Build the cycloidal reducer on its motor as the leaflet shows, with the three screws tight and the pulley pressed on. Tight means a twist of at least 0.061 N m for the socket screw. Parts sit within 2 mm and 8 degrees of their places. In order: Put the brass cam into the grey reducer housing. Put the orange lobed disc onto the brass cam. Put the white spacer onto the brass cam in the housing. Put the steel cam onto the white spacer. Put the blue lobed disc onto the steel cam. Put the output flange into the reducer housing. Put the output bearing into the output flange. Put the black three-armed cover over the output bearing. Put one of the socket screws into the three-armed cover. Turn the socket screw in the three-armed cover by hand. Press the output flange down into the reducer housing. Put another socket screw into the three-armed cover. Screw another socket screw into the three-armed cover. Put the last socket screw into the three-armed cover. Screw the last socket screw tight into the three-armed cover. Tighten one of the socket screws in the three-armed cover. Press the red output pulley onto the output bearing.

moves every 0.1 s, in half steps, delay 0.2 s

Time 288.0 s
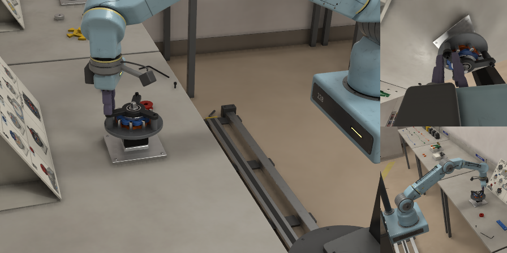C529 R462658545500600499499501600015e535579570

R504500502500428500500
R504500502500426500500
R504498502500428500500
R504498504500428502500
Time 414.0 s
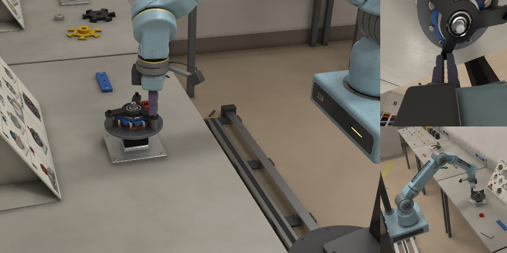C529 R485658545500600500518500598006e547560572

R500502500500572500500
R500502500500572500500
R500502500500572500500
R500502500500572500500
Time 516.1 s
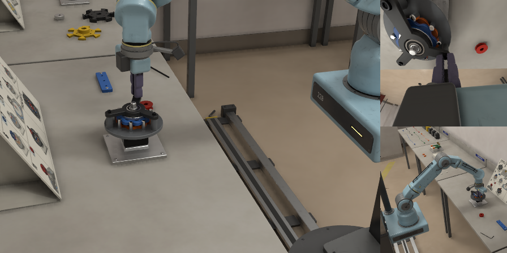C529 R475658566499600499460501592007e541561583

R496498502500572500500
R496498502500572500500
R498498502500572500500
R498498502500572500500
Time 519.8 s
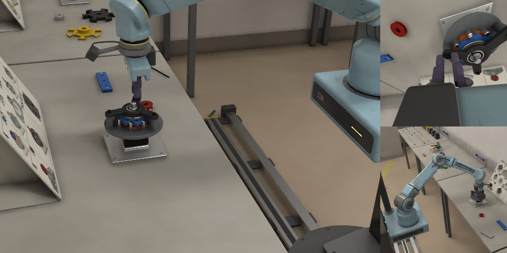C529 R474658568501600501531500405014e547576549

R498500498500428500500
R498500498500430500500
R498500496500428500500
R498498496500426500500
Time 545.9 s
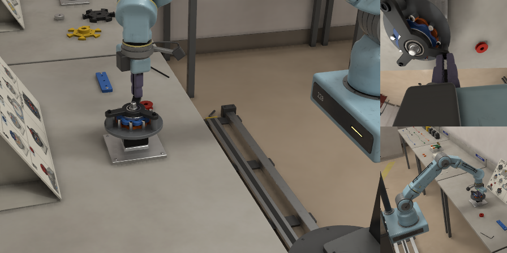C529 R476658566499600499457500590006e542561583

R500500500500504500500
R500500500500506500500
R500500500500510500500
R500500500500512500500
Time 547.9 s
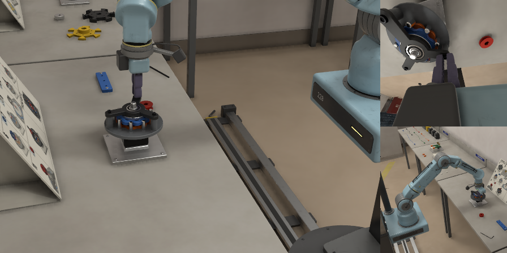C529 R475658566499600499470501595006e542561582

R500500500500512500500
R500500500500514500500
R500500500500514500500
R500500502500512500500
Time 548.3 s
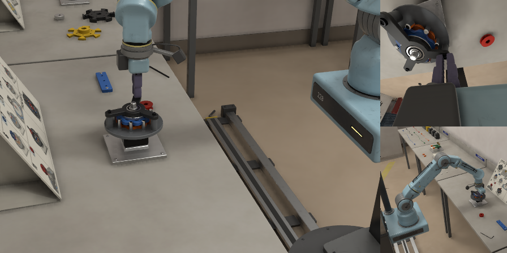C529 R475658566498600499475501597006e542561581

hold
R500500502500506500500
R500500502500506500500
R500500502500506500500
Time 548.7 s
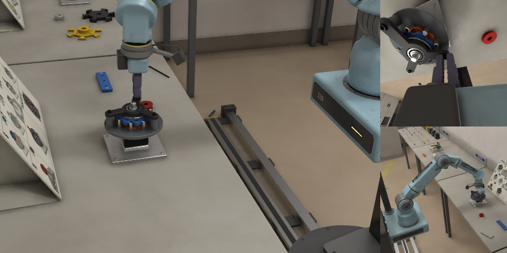C529 R475658566498600499483501598006e542561580

hold
R500500502500504500500
R500500502500506500500
R500500502500506500500
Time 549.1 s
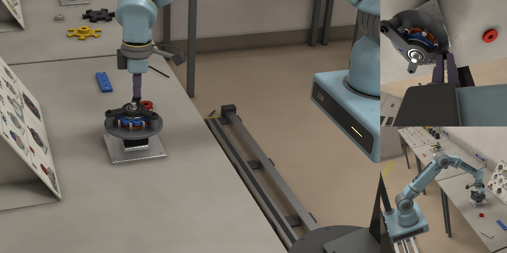C529 R475658566498600499486501599006e542561580

R500500502500506500500
hold
R500500502500504500500
hold
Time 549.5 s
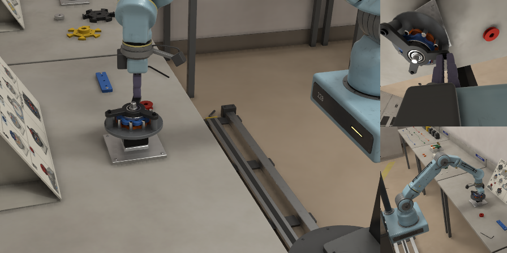C529 R475658566498600499489501599006e543561580

hold
hold
hold
hold
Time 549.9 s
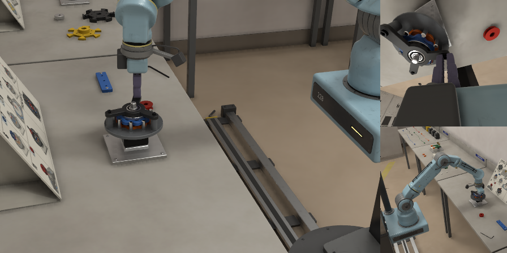C529 R475658566498600499490501600006e543561580

hold
hold
R500500500502502500514
R500500500502502500509
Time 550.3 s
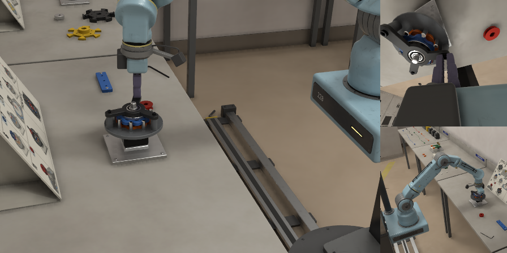C529 R475658566498600499490501600006e543561580

R500502500500500500500
hold
R500498500
R500494498
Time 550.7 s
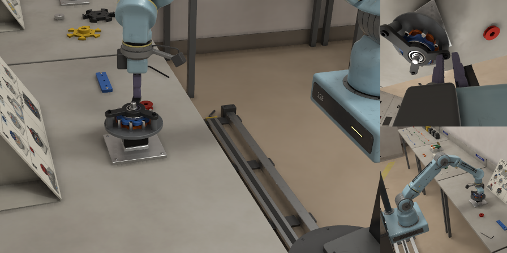C529 R475658566498600499491501600015e543561579

R500488496
R500482496
R500482498
hold
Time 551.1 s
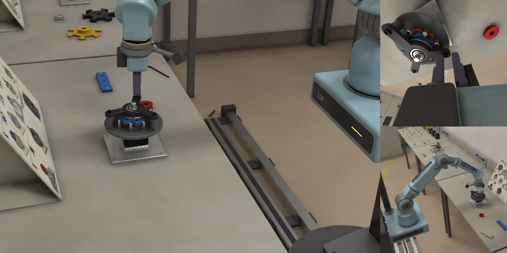C529 R475656565498600499491501600015e543561579

hold
hold
R501498512500500498515
R502496526
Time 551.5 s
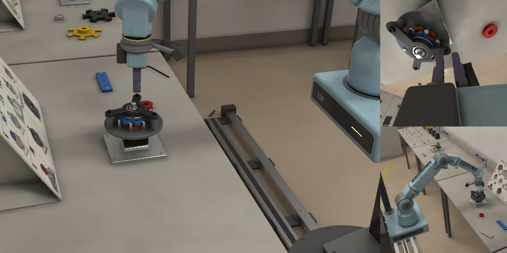C529 R475655565498600499491501600015e544560579

R504494534502500498500
R504496534502502498517
R505510544
R506524557500500498500
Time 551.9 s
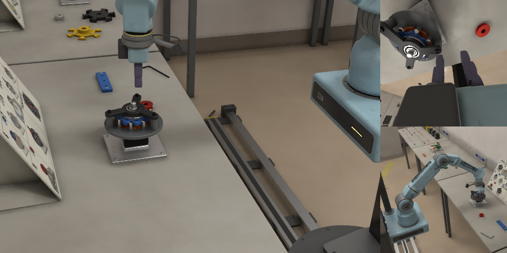C529 R476654571499600500491500600037e544559582

R506528561
R504530556
R503538546
R502546536
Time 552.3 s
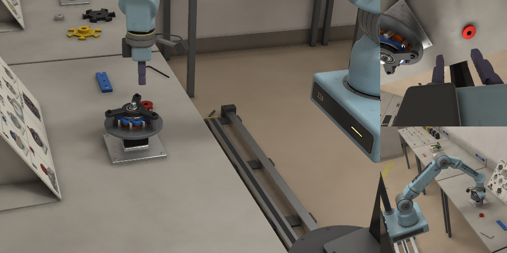C529 R477659584501600500492500600048e542559589

R502552530
R502552528
R501544518
R501532510
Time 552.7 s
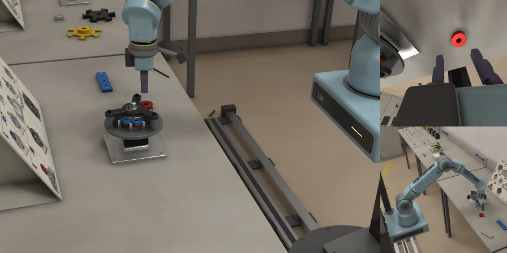C529 R478669591501600500492500600048e539562592

R502528506
R500526504
R500518502
hold
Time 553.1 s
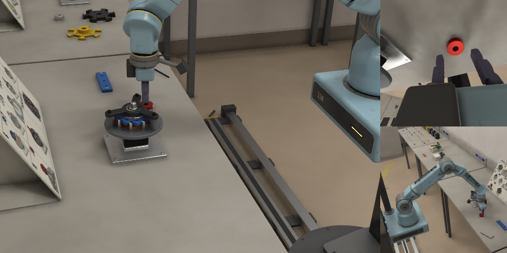C529 R478676593501600500492500600048e536567593

hold
hold
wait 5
R500504502
R500508504
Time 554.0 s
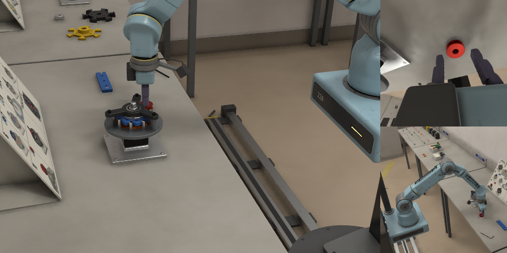C529 R478678593500600500492500600048e535568594

R500510504
R500508502
R500510500
R500510500
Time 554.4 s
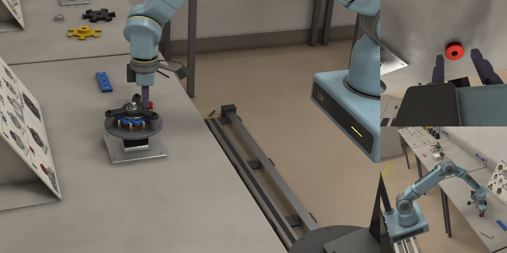C529 R478679594500600500492500600048e534569594

R500510500
R500510500
R500510500
R500510500
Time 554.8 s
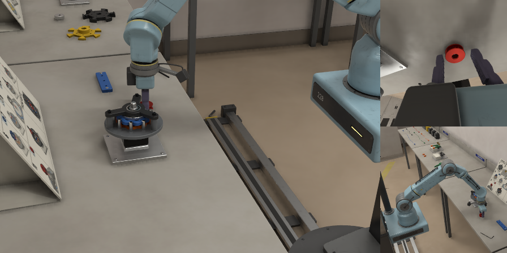C529 R478681594501600500492500600048e533570594

hold
hold
hold
hold
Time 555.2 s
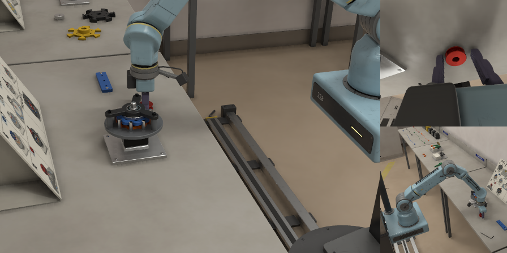C529 R478683594500600500492500600048e533571594

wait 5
R500502502
R500504504
R500504504
hold
R500502502
hold
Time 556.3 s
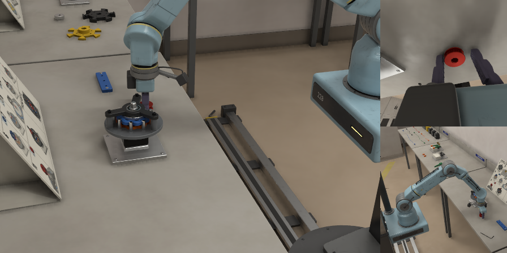C529 R478684595500600500492500600048e532572594

hold
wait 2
R500500500500500500482
hold
hold
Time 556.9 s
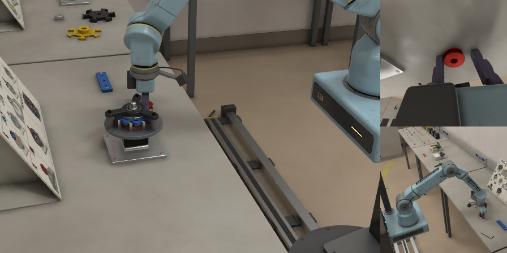C529 R478684595500600500492500600048e532572594

hold
hold
R500500500500500500491
hold
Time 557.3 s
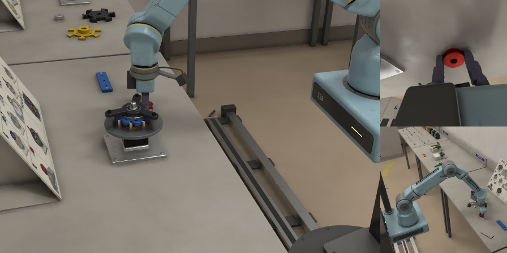C529 R478684595500600500492500600035e532572594

hold
hold
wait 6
R500490500
R500478498
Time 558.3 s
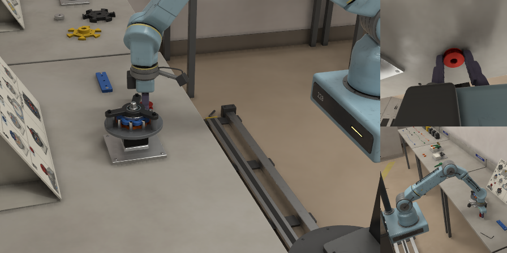C529 R478684595500600500492500600035e532572594

R502466496500496500500
R502458494500494500500
R501454492500494500500
R499454488500492500500
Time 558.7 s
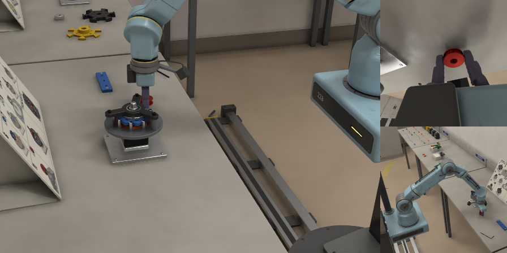C529 R478678594500600500490500599035e534569594

R497456480500492500500
R498456472500490500500
R498456466500490500500
R498454466500490500500
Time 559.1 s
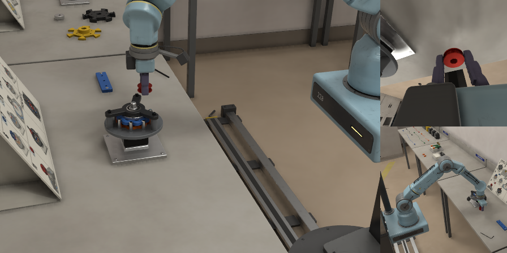C529 R478668591500600500484500599035e538563594

R498454466500490500500
R498456464500488500500
R501468456500488500500
R501478446500488500500
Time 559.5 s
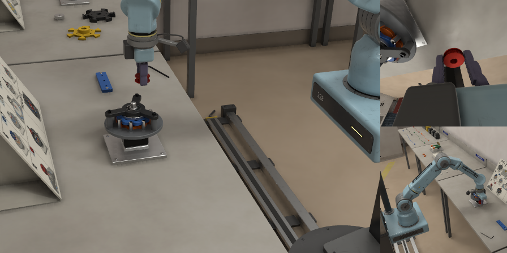C529 R477658583500600500476500597035e542559590

R500482440500486500500
R498484440500486500500
R498484440500488500500
R500486438500488500500
